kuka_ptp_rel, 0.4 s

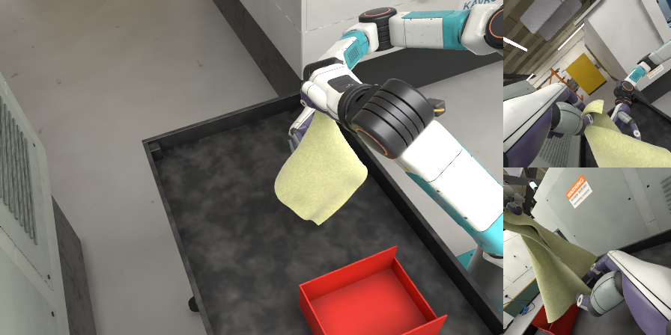R joints 47 63 -38 115 102 -28 52, 541 -119 1005, -3 96 -26, 100 3 0, 17, tips 15 31 122, 21 66 123, 4 62 123, -13 63 119, -28 66 108. L joints 96 17 -49 73 111 -76 -31, 560 -78 1175, 0 -42 -91, 0 91 -42, 0, tips 19 -54 119, 16 -69 122, 6 -37 83, -8 -29 64, -17 -31 57. Torso joints 304. Camera 854 437 1698, -19 -64 -74, -93 36 -8

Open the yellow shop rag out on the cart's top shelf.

R: PTP_REL {A1 -0.09, A2 0.16, A3 0.04, A4 0.09, A5 -0.06, A6 0.12, A7 0.10}
R: GRIP(3.7)
R: SET_thumb({thumb_x -0.3, thumb_y 5.0, thumb_z 0.0})
R: SET_index({index_x 0.0, index_y -4.8, index_z -1.0})
R: SET_middle({middle_x 0.0, middle_y -7.5, middle_z 0.1})
R: SET_ring({ring_x 0.0, ring_y -6.3, ring_z 0.0})
R: SET_little({little_x -0.1, little_y -6.7, little_z 0.0})
L: PTP_REL {A1 0.04, A2 -0.17, A3 0.01, A4 -0.23, A5 0.03, A6 -0.06, A7 -0.16}
